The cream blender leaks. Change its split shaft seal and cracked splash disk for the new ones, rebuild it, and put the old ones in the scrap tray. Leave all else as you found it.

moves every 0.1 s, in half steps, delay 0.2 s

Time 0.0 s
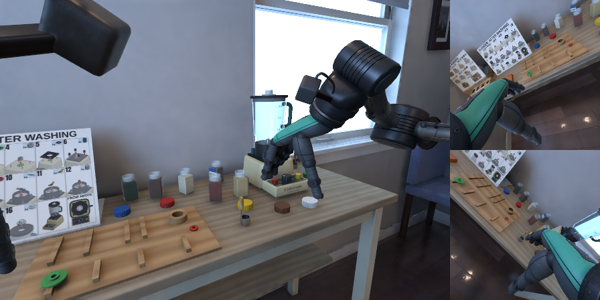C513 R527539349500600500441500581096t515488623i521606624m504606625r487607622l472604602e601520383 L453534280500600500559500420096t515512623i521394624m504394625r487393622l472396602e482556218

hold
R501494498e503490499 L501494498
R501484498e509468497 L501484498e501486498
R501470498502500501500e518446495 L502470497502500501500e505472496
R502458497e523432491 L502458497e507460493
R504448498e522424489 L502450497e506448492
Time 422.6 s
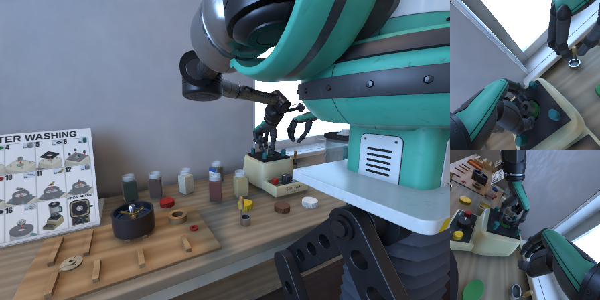C513 R573546486474596502404474506010t515535624i521559625m504560625r488560622l473562609e633452429 L539553466500600500540500409040t515481624i524425626m506426625r490460566l479461560e488489386

L501502498499436502500
L501500498499440502500
L501500498500454500500
L501500498500470500500
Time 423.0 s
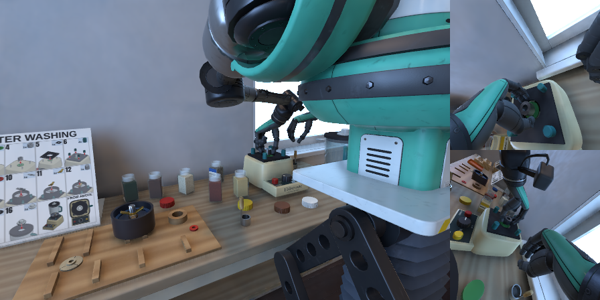C513 R573546486474596502404474506010t515535624i521559625m504560625r488560622l473562609e633452429 L539553467500600500576500435040t515481624i524425626m506426625r490460566l479461560e502492388

L498500499500486500500
hold
hold
L500500500499500502500
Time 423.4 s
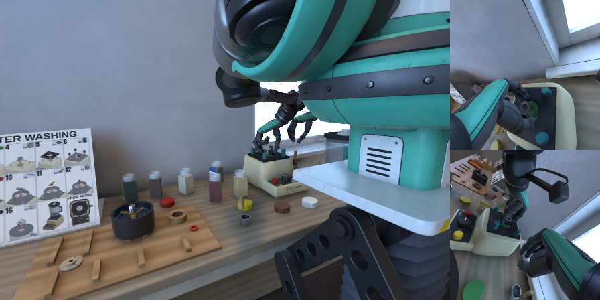C513 R573546486474596502404474506010t515535624i521559625m504560625r488560622l473562609e633452429 L539553467500600500587500451040t515481624i524425626m506426625r490460566l479461560e507492388

hold
L501498498
hold
hold
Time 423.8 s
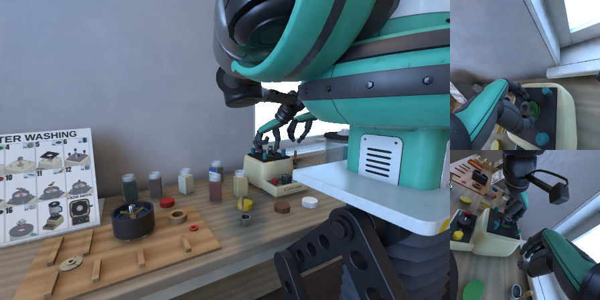C513 R573546486474596502404474506010t515535624i521559625m504560625r488560622l473562609e633452429 L539554467499600499587500451040t515481624i524425626m506426625r490460566l479461560e507492388

Lt500495500i500506500m500505500
hold
Li500506500m500505500
Lt500496500i500506500m500505500
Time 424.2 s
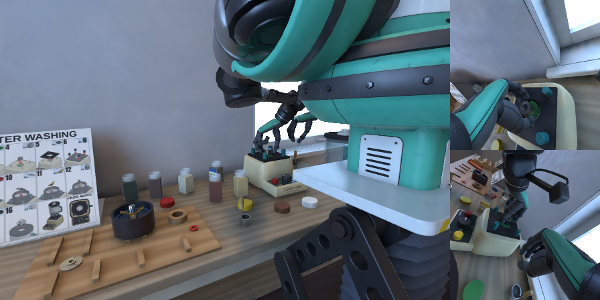C513 R573546486474596502404474506010t515535624i521559625m504560625r488560622l473562609e633452429 L539553466499600500587500451032t515477624i524430626m506430625r490460566l479461560e507492388

Li500506500m500505500
Lt500501500i500506500m500505500
Li500502499m500502500
Lt501491498i499505498m500503498l500500499
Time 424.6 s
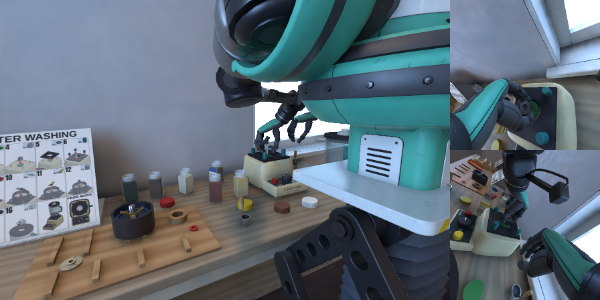C513 R573546486474596502404474506010t515535624i521559625m504560625r488560622l473562609e633452429 L539553467499600500587500451026t515476624i524436626m506435626r490460566l479461560e507492388

Lt501481495i498508497m500506497r500500497l500500497
Lt502475493i498511497m500509496l501500497
L500498500500504500500t502477493i498512496r500500497
L498498499500510500500m500510496r500500497l501499498
L498500499500522500500l501500498
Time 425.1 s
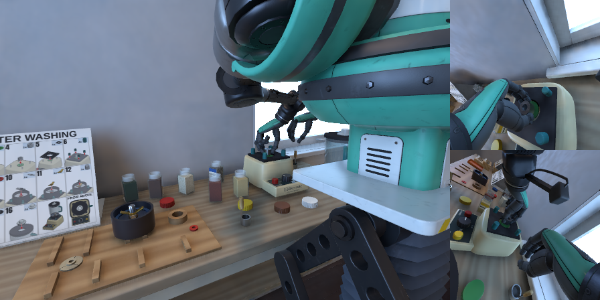C513 R573546486474596502404474506010t515535624i521559625m504560625r488560622l473562609e633452429 L539553466499600499587500450022t515473624i524436626m506436625r490460563l479461557e507492388

L498500499501538498500r500500497l500500498
L498500499500548500500r500499497l500500498
L498500499500552500500e440492492
L498500499498554499500r500499498l500499498
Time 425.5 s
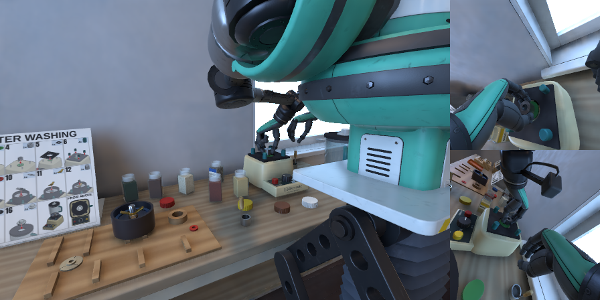C513 R573546486474596502404474506010t515535624i521559625m504560625r488560622l473562609e633452429 L539553466499600500573500432021t516473624i524436625m506436625r490460559l479460554e499493387

L498500499498556499500
L498500499500556500500
L498500499500556500500t500479493r500499499l500499499
L498500499499556497500
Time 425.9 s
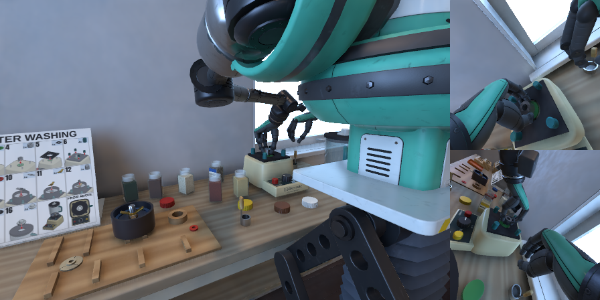C513 R573546486474596502404474506010t515535624i521559625m504560625r488560622l473562609e633452429 L539554466499600500542500409021t516473624i524436625m506436625r490459557l479459552e488492385

L498500499499556497500e459490486
L498500499498554499500r499499499
L498500499500554500500
L498500499500556500500
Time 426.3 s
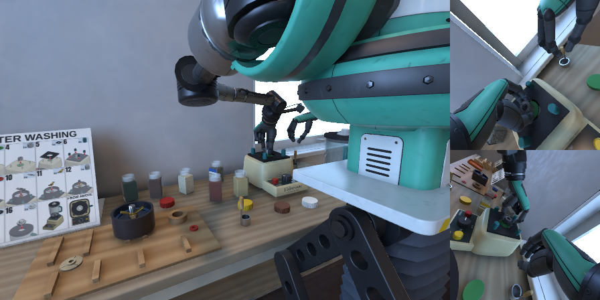C513 R573546486474596502404474506010t515535624i521559625m504560625r488560622l473562609e633452429 L539554466499600500505500400021t516472624i524436625m506436625r490458556l478458551e480490382

L497500501498556499500
L497500501498556499500t499480494
L497500501499556497500
L497500501501554498500
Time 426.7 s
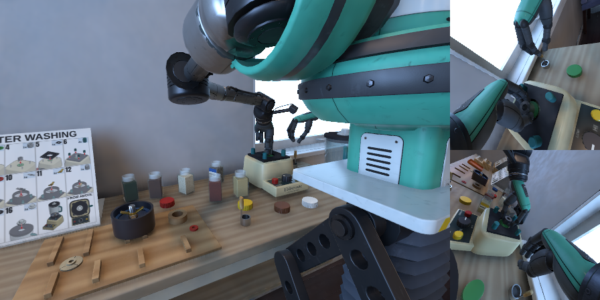C513 R573546486474596502404474506010t515535624i521559625m504560625r488560622l473562609e633452429 L539554466499600499466499406021t516472624i524436625m506436625r489458556l478458551e476489381

L497500501500554500500
L497500501500556500500
L497502501498556499500
L497502501498556499500
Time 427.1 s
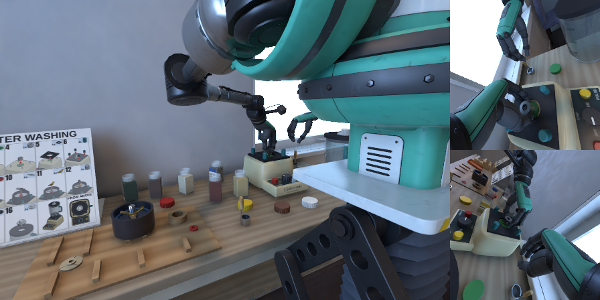C513 R573546486474596502404474506010t515535624i521559625m504560625r488560622l473562609e633452429 L539554466499600500433499426021t515472624i524436625m506436625r489458556l478458551e476491380

L497502501498556499500
L497502501500554500500
L497502501500552500500
L497502501500544500500
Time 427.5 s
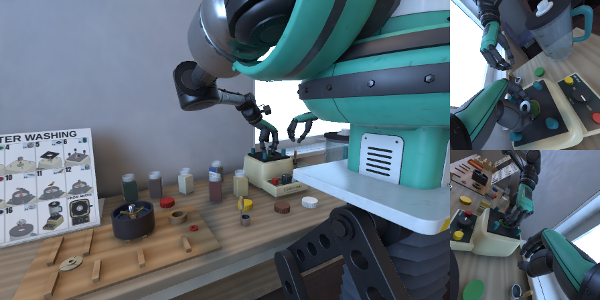C513 R573546486474596502404474506010t515535624i521559625m504560625r488560622l473562609e633452429 L539554466499600500410499456021t515472624i524436625m506436625r489458556l478458551e483493383

L497500501497532501500
L497500501497520501500
hold
L497500501500502500500
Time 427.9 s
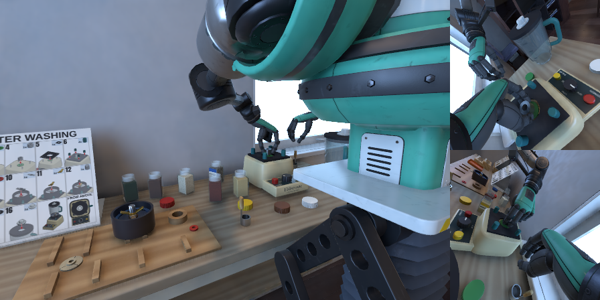C513 R573546486474596502404474506010t515535624i521559625m504560625r488560622l473562609e633452429 L539554466499600499402499479021t515472624i524436625m506436625r489458556l478458551e491493386

hold
hold
hold
Lt500490497i499506498m500505498
Lt500499500i500500501m500501500
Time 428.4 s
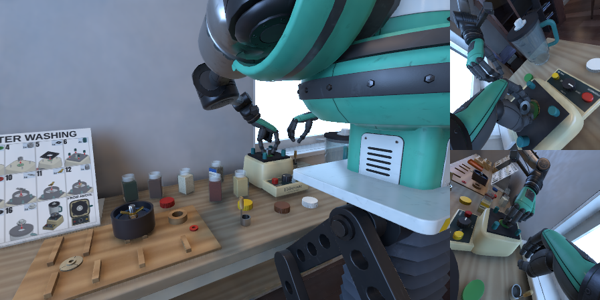C513 R573546486474596502404474506010t515535624i521559625m504560625r488560622l473562609e633452429 L538554466499600499402499480024t515473624i524435626m506434625r489458556l478458551e492493386

Lt500501500i500499500m500499500
Lt500502500i500499500m500499500
Lt500502500i500499499m500498500
Lt500503500i500498500m500498500
Lt500507500i499491499m500492499r500500503l500501501
Lt500505500i499490499m500493500r500501504l501503503
Li500494500r501503504l501502505
Li500499500r500501505
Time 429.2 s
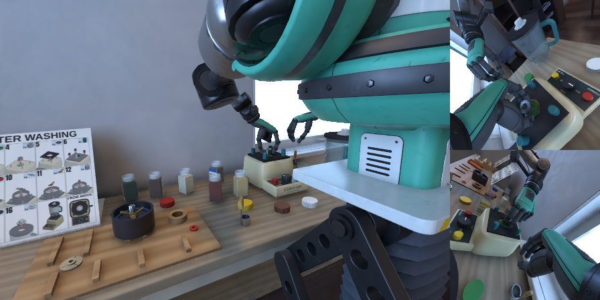C513 R573546486474596502404474506010t515535624i521559625m504560625r488560622l473562609e633452429 L538554466499600499402499480038t515480624i523426625m506427625r490458559l478460553e492493386

L500500500500496500500i500502500r500501505l500500502
L500500500500488500500r500500504l500500502e479498495
L500500500500472500500e459498489
L498498499500456500500r500500501l500500502
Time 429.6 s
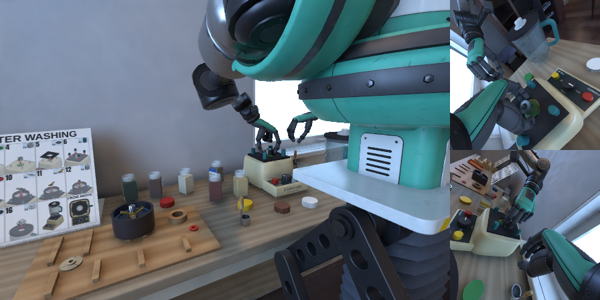C513 R573546486474596502404474506010t515535624i521559625m504560625r488560622l473562609e633452429 L538554466499600499402499478040t515480624i524425625m506426625r490460564l479461557e490492386

L498498499500444500500r500500501
L498498499500436500500l500500502
L501498498503434499500
L503498499503434499500
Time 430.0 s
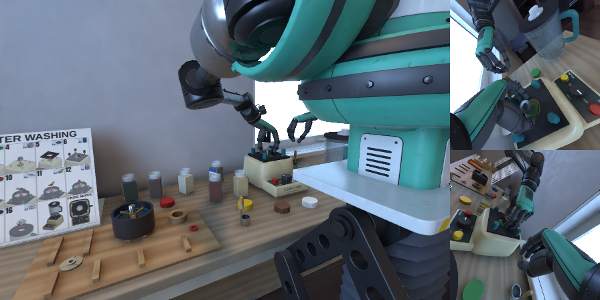C513 R573546486474596502404474506010t515535624i521559625m504560625r488560622l473562609e633452429 L538554466499600499414498449040t515480624i523426625m506426625r490460566l478461559e480492382

L503500499500434500500
L500498500500434500500
L500498500500434500500
L500498500501434498500e510492507
